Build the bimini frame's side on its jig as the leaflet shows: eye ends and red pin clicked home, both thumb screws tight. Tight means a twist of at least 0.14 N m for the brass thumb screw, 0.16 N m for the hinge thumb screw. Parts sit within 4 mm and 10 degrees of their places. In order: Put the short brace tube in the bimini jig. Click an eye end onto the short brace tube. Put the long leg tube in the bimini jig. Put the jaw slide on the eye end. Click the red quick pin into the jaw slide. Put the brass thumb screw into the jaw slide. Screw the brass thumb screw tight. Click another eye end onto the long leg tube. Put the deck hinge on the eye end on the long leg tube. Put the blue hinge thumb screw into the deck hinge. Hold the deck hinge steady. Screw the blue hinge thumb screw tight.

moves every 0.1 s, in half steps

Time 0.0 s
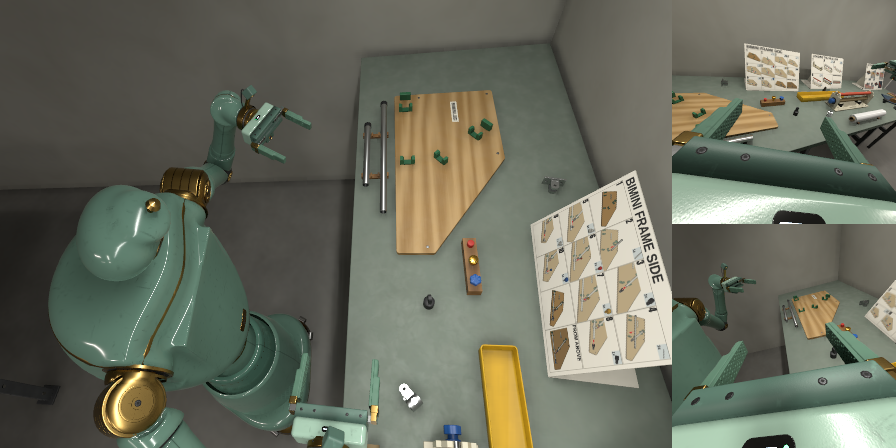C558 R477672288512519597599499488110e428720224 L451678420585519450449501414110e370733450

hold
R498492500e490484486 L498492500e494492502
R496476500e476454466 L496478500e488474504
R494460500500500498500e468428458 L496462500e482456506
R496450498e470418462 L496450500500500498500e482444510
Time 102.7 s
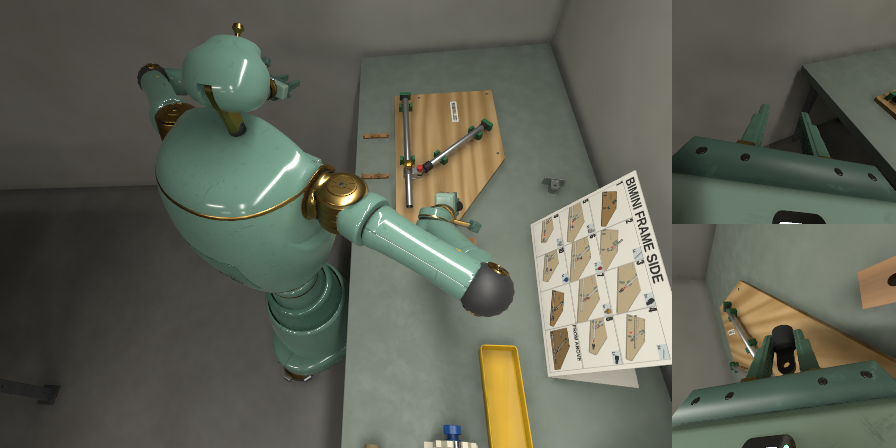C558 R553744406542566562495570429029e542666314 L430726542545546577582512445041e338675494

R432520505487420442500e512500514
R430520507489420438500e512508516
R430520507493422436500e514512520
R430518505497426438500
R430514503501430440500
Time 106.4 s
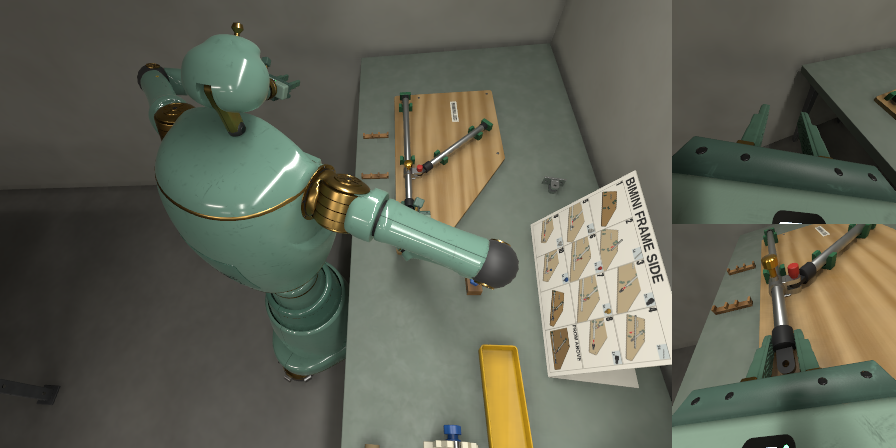C558 R521755419506547588600499493029e550678330 L430726542545546577582512445041e338675494

R500500502
R500500498
hold
hold
hold
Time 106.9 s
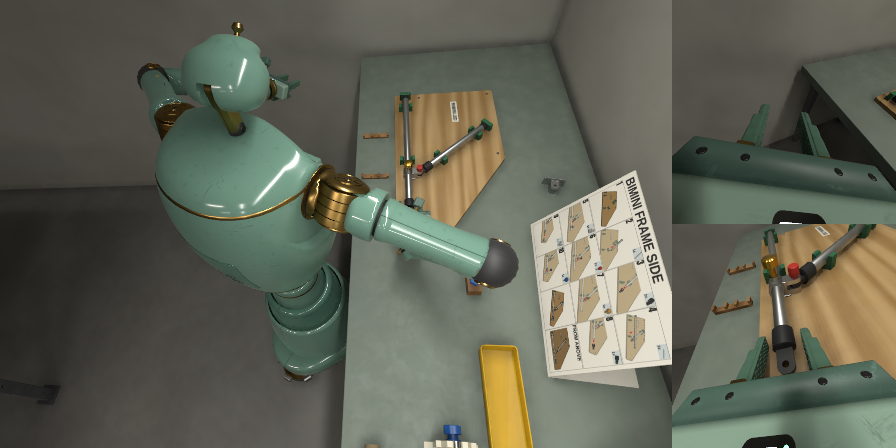C558 R521755419506546588600499493046e550678330 L430726542545546577582512445041e338675494

hold
R500474500
R506450504498502500500
R536444512492510506500
R568452521486522512500
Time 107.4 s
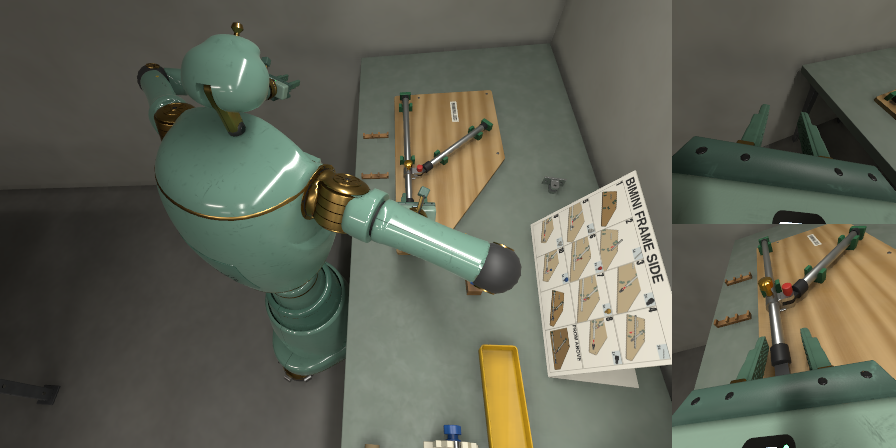C558 R527745421510551586599502487046e549672326 L430726542545546577582512445041e338675494

R596464527482532518500
R616476529480538520497
R624484529480544520507
R624488527478550520495
R626492523478556518500
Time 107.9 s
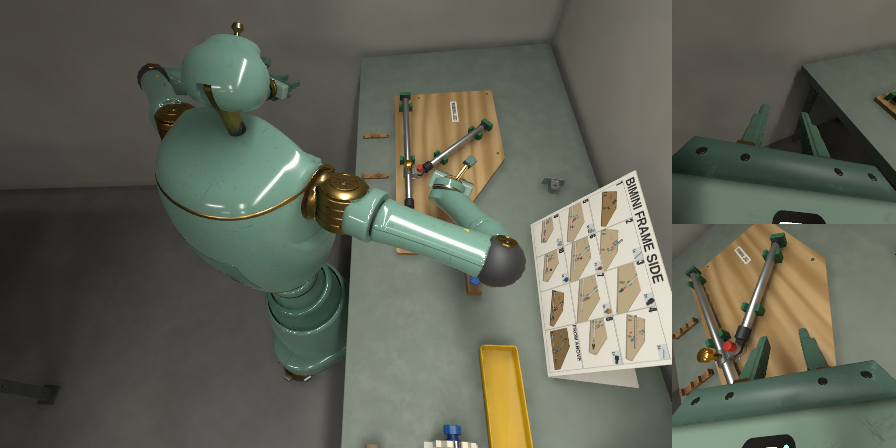C558 R558740429529569567585513449037e550669327 L430726542545546577582512445041e338675494

R626496519480558518493
R630500517480564514500e529500574
R634502514480568512500e529500590
R636504510482572506500
R630512503482576502500
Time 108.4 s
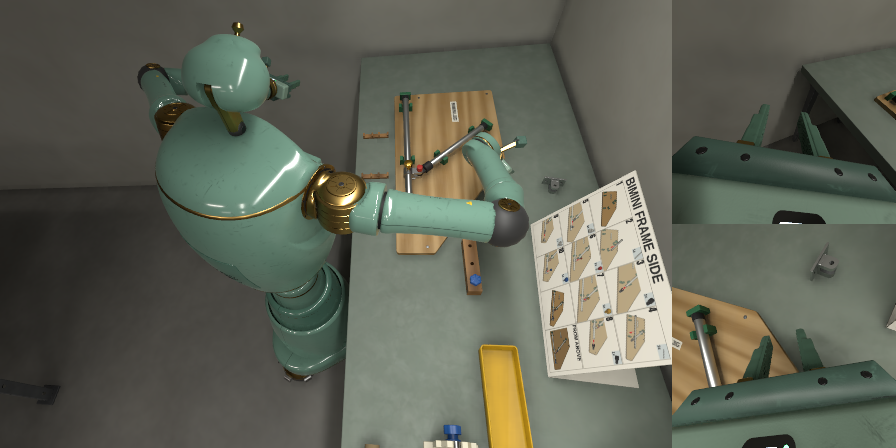C558 R594741434550581529538509408034e556670347 L430726542545546577582512445041e338675494

R624514499484578498500
R614516495488576492500
R596516493490564488500
R576514493490552486500
R550510493492538488500
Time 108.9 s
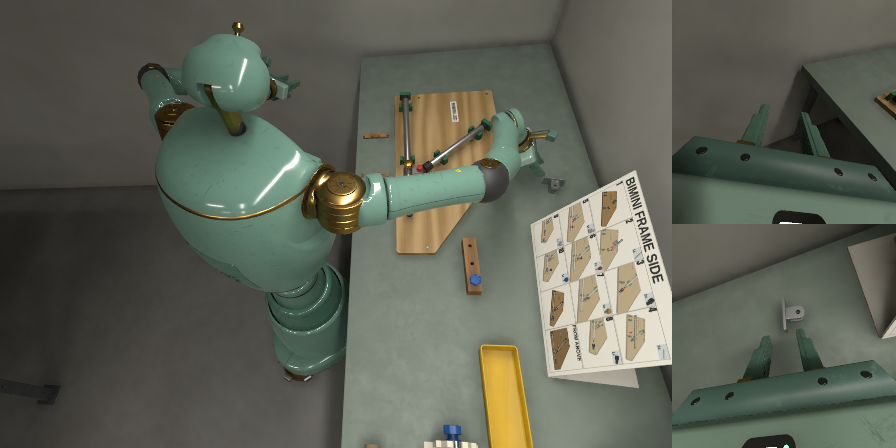C558 R620745433560579488481500402034e555676377 L430726542545546577582512445041e338675494

R528506494496524492500
R512502496498512494500
R504500496
hold
hold
hold
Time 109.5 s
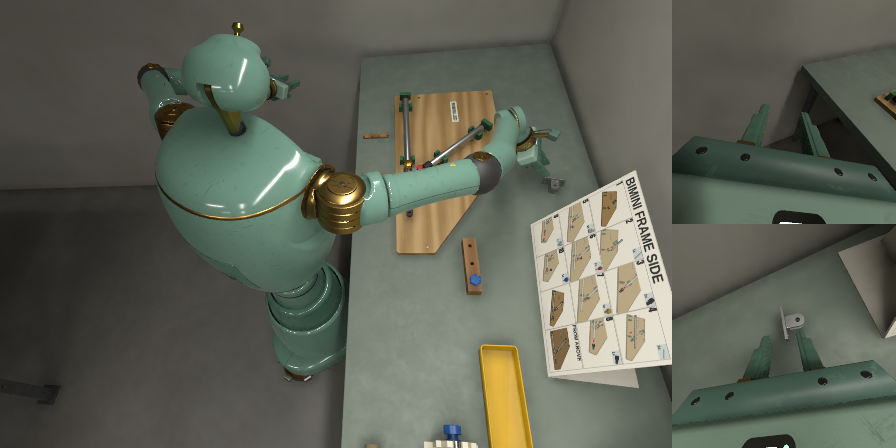C558 R623745433561577482473499404034e553678384 L430726542545546577582512445041e338675494

R506522496500502500493
R510542494500502500492
R512548494
R512544494500502498500
R508534496
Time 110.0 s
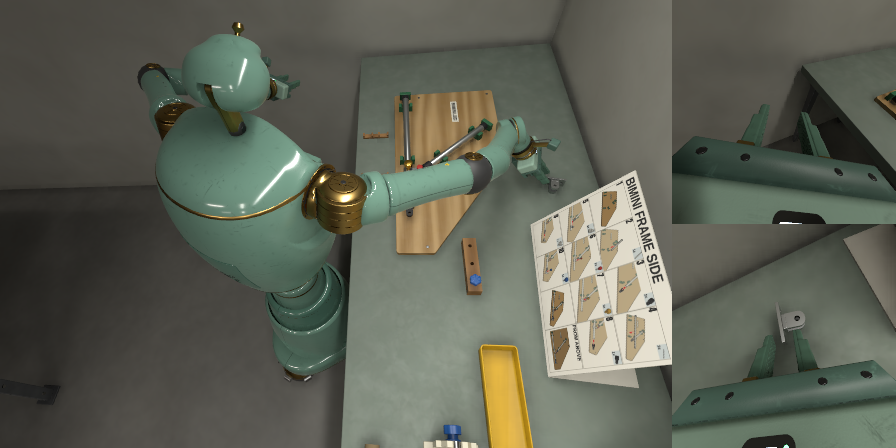C558 R625755431561577481471499404026e550684389 L430726542545546577582512445041e338675494

R506520498
R502508498
R500502498
hold
R500500500500500500474
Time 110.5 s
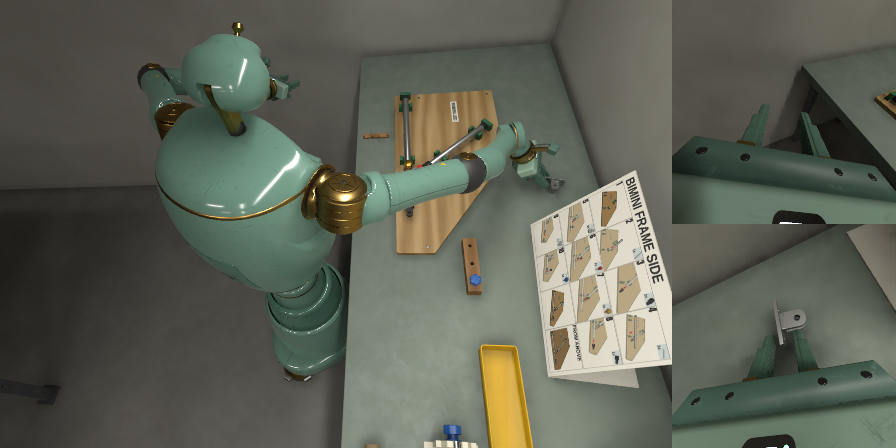C558 R626758431561577481471499404026e548686391 L430726542545546577582512445041e338675494

hold
hold
hold
hold
hold
R496474500502502502500
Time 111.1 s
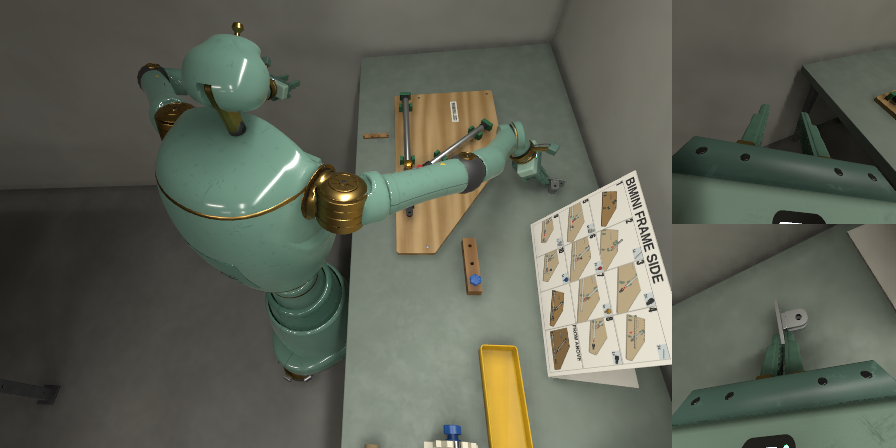C558 R626757431561577481471499404005e548686392 L430726542545546577582512445041e338675494

R484450496508508504500
R454442483524530510500e537446432
R420446469540556518500e535444412
R402452461546572525500e527452410
R398456459544580527500
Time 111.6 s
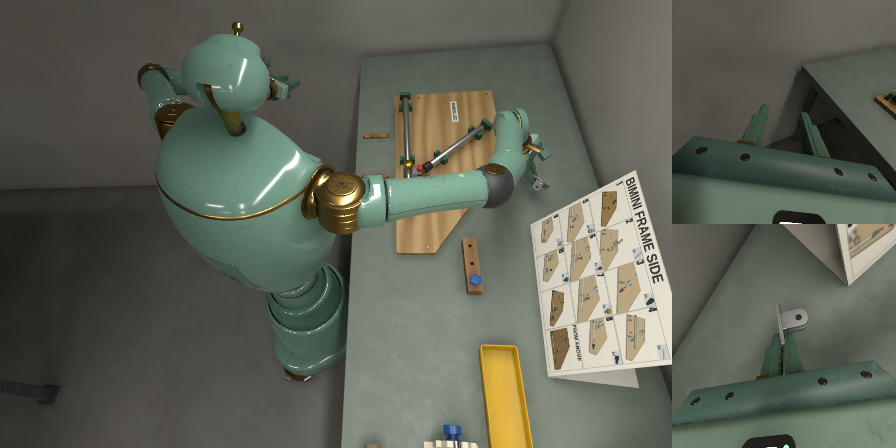C558 R608744425542589484432519429005e557674372 L430726542545546577582512445041e338675494

R394464461538584528500
R392472461532586530500
R392480463526588532500
R390490463520590534500
R390494461512590534500
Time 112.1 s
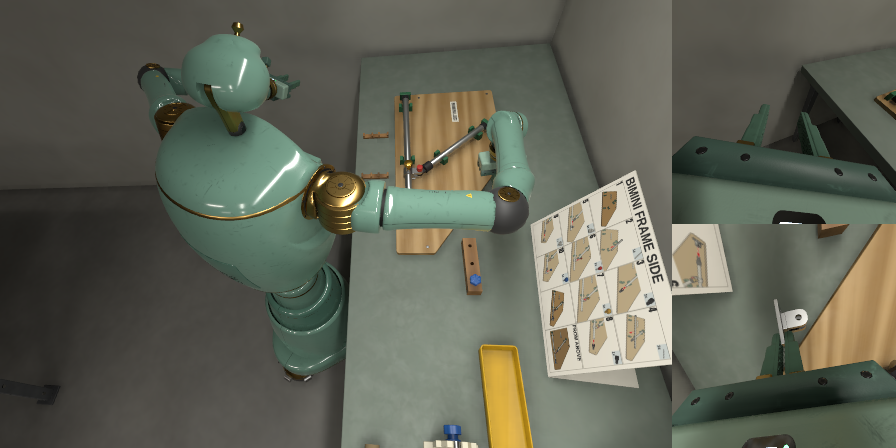C558 R580739414504599490400505506005e557668353 L430726542545546577582512445041e338675494

R392498461506590534500
R390502461500590536500
R388506463492590538500
R390514463486588540500
R392522463480586540500
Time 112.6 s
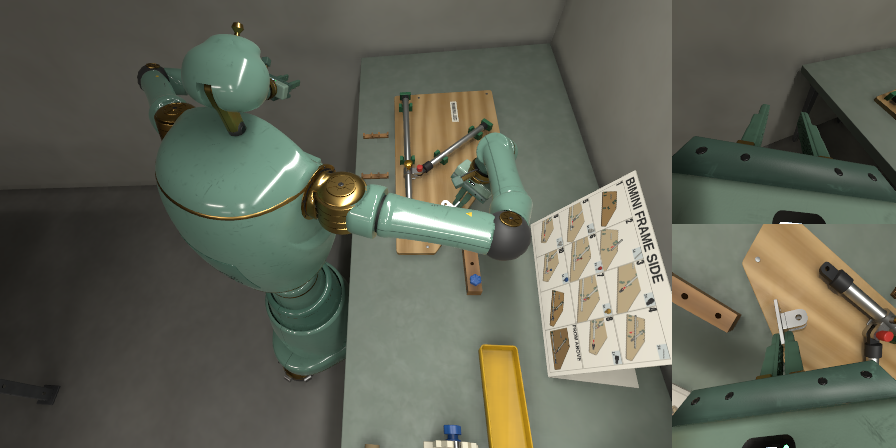C558 R550741404466594497441481578005e555668339 L430726542545546577582512445041e338675494

R394530461474582540500
R398536461470576540500
R412532467472564536500
R430526473476550530500
R452516481482534520500
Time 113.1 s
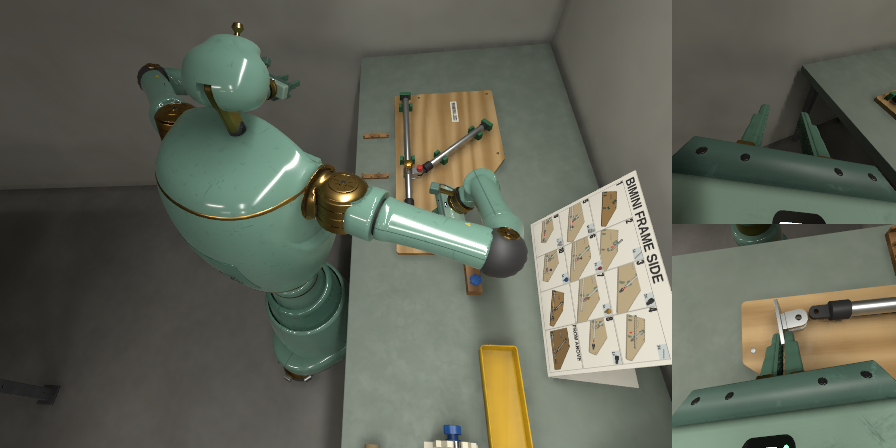C558 R527750395439579504499495600005e552669332 L430726542545546577582512445041e338675494

R470510488488520512500
R486504496494510506500
hold
R500498500
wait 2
R500498498500500502500
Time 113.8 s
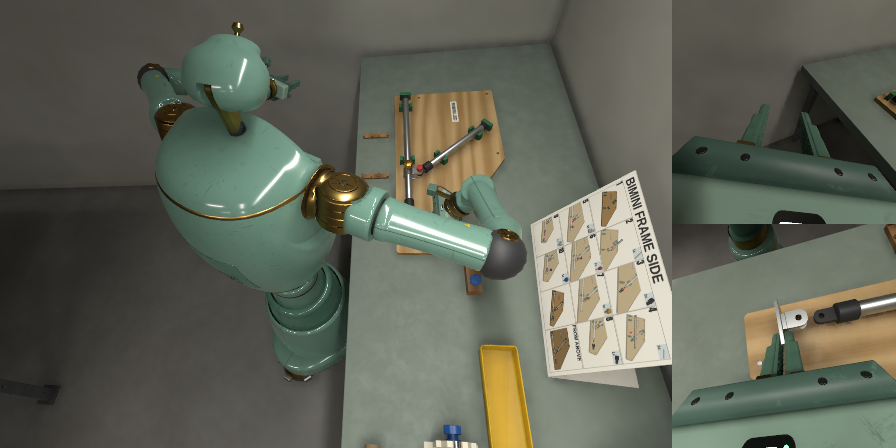C558 R525750394436577505506499600005e551670331 L430726542545546577582512445041e338675494

hold
hold
R498512504
R496522508498502500500
R498516512
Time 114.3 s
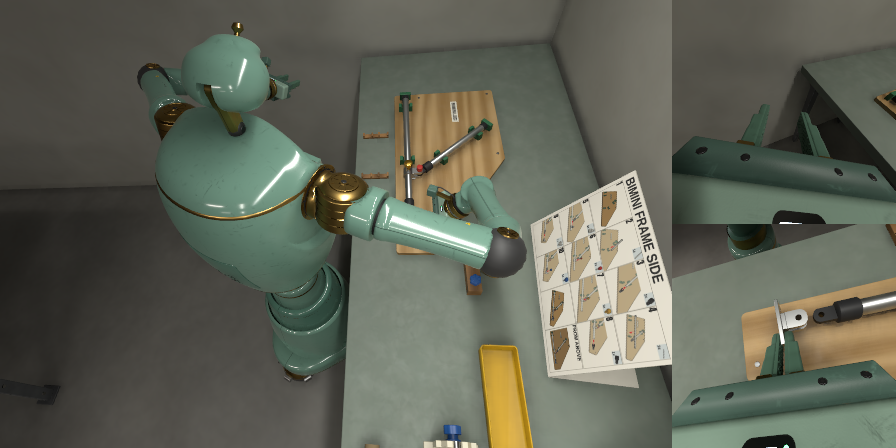C558 R525753395436576504507500600005e552671333 L430726542545546577582512445041e338675494

R500504516500502500500e508498518
R502500516
R502498516
hold
hold
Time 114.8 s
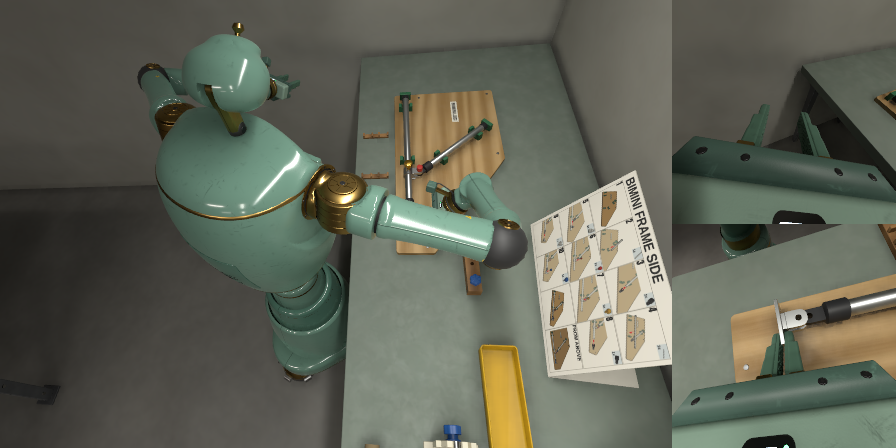C558 R525754399436577505508500600005e554671337 L430726542545546577582512445041e338675494

hold
R498500506
R498500514
R498498516
R498498514
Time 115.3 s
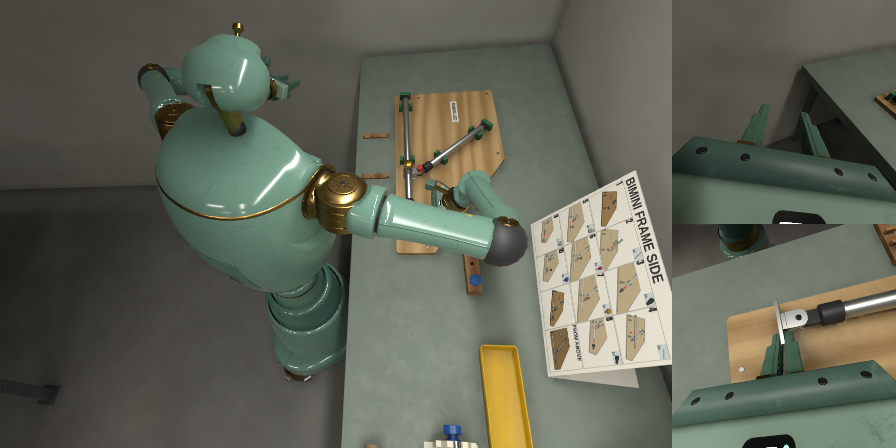C558 R524754401436576505507500600005e554671339 L430726542545546577582512445041e338675494

hold
hold
R500498500
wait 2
R500498502
hold
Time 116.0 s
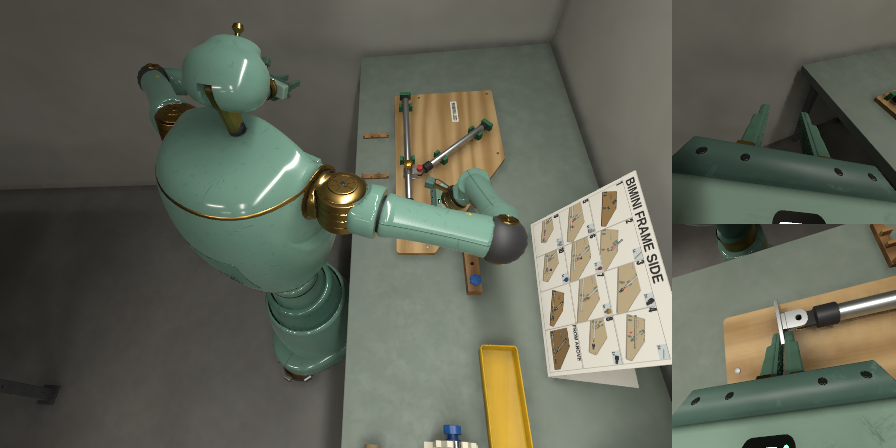C558 R524754402436577505508500600005e554672340 L430726542545546577582512445041e338675494

R500498502
hold
R500498500
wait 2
R500498500500500500517
hold
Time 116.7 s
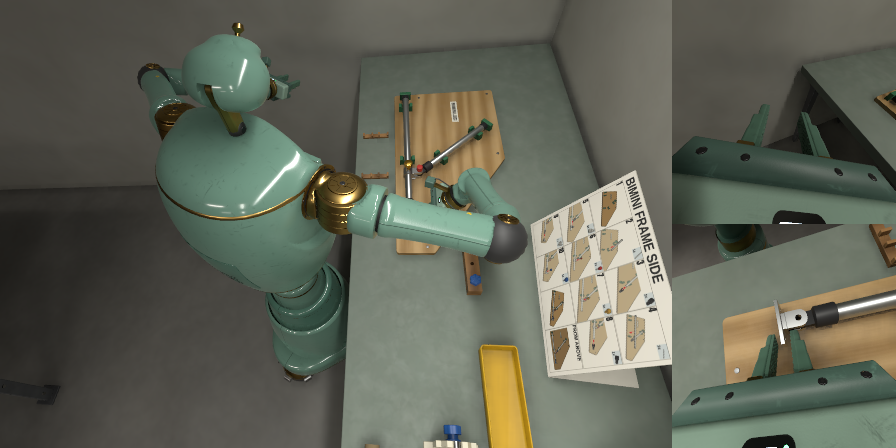C558 R525754402436577505507500600022e554672340 L430726542545546577582512445041e338675494

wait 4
R498498498
hold
hold
R500500500
hold
hold
R504478500
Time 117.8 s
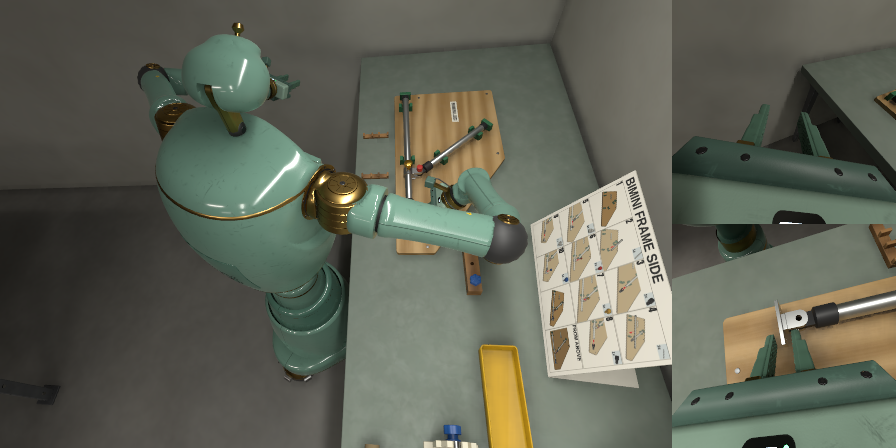C558 R524754402436577505508500600022e554672340 L430726542545546577582512445041e338675494

R510456500504496500500
R520456502522472492500
R528468502540448484500
R534480504550430481500
R536488504552422481506
